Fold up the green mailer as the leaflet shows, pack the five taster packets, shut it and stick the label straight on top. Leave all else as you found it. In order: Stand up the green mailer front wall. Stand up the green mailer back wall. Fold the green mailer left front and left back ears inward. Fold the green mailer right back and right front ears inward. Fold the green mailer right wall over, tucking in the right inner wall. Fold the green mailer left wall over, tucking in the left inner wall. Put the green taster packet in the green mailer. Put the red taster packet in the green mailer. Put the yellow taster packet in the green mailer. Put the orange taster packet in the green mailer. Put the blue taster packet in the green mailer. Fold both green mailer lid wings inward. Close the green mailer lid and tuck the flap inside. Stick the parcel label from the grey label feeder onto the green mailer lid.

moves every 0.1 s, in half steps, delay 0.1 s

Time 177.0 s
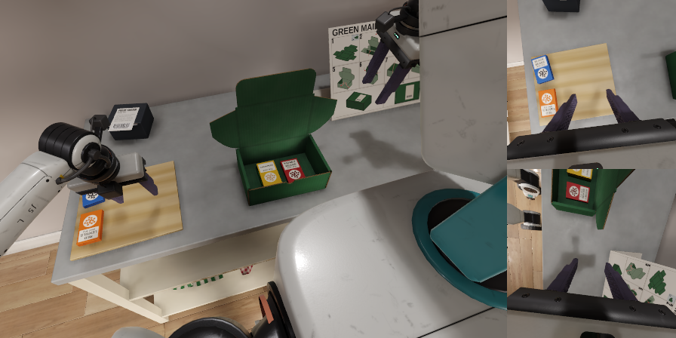C551 R576603395495598517476483595066e643543343 L416634333493596528596500526072e411572238

L372516456498498501500
L376516458500496503500
L405512467
L452504485
L488500497
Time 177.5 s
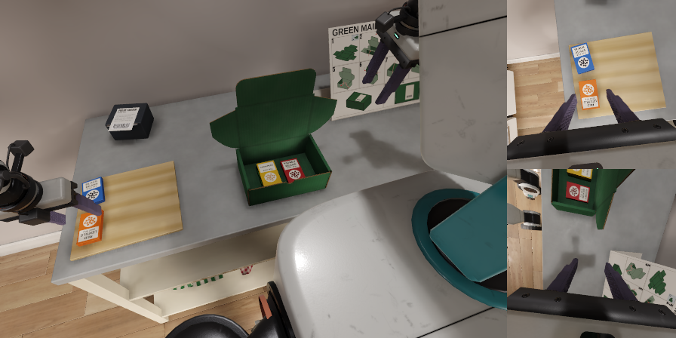C551 R576603395495598517476483595066e643543343 L386638323492596528596499529072e412573232

hold
hold
hold
L502526503
L502552506
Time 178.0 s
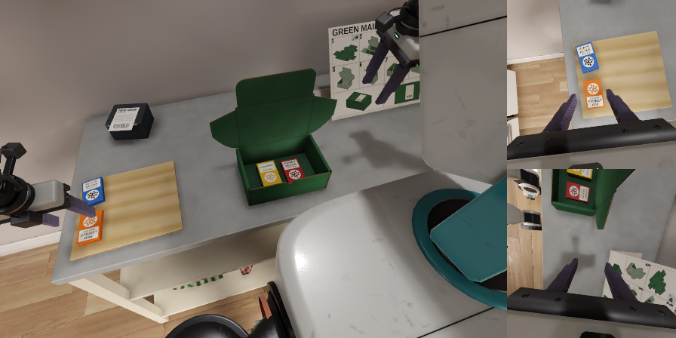C551 R576603395495598517476483595066e643543343 L386639323491595528596500529072e412573232

L501556504
L500548503
L500540500
L500532500
L500518500
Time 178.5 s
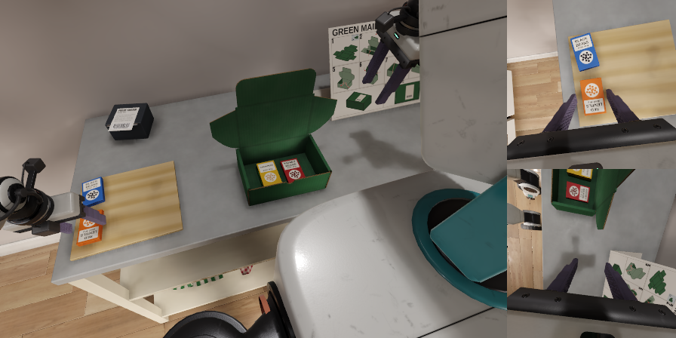C551 R576603395495598517476483595066e643543343 L386652323491596528596500529072e412574234

hold
L500500500
hold
L500500500500500500477
hold
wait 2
